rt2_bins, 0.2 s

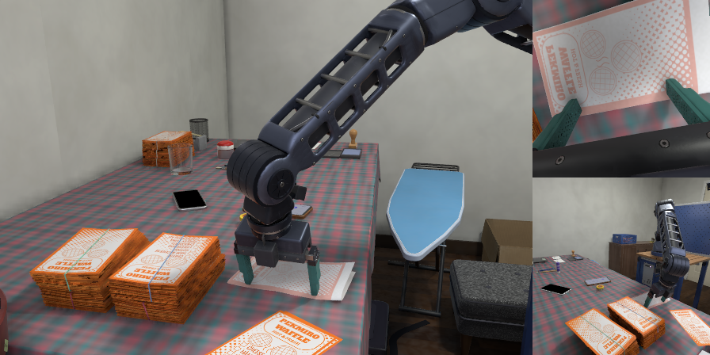R 868 422 16, -4 -34 -94, -99 11 0, 108. Camera 693 1148 404, 25 -93 -26, -97 -26 -2

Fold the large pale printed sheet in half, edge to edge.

0 128 128 128 128 128 128 4
